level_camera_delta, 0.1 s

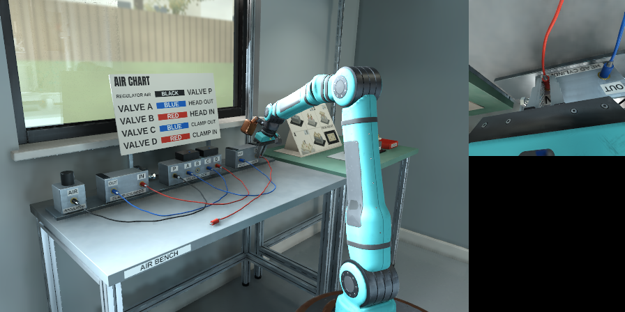R 124 424 1672, -28 92 28, -72 0 -70, 13. Camera 483, 0 25 97, 100 -1 0

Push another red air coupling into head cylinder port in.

R494500506501500501487
